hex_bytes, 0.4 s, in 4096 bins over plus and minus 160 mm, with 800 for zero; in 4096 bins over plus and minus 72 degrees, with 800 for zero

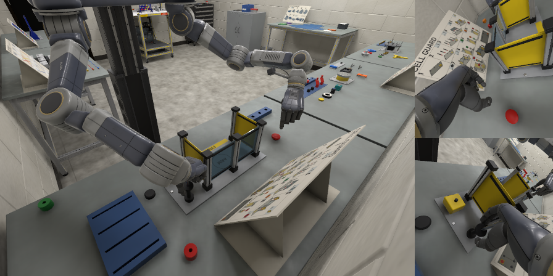R -59 485 374, 0 100 0, 38 0 92, 43, tips 15 18 124, 23 76 126, 7 76 126, -10 40 66, -22 39 59. L 301 434 639, 0 100 0, 34 0 94, 17, tips 15 -25 124, 15 -69 125, 6 -44 74, -10 -40 66, -21 -39 60. Base. Camera 568, 0 63 78, 100 0 0

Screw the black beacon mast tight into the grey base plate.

8057F87FE7FD8007D9A327FE8418008007BF8008097BE8018008008008008008008077FD7FB800800800D4F800800800800800800800800800800800800800800800800800800
